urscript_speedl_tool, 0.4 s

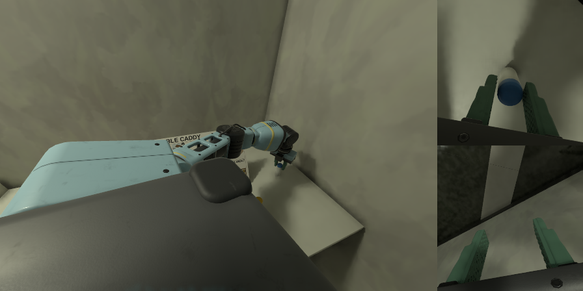R 451 344 -385, 9 100 0, -6 1 100, 55. L 330 539 580, 13 98 12, 70 0 -72, 32. Base. Head 62 35. Camera 609, 0 57 82, 100 0 0

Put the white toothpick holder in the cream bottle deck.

speedl(in_tool([0.000, 0.000, 0.000, 0.00, 0.00, 0.00]), a=5) # right
rq_move(128) # right
speedl(in_tool([0.000, 0.000, 0.000, -0.01, 0.01, 0.00]), a=5) # left
rq_move(255) # left
set_base([0.000, 0.000, 0.000])
set_head([0.00, 0.00])
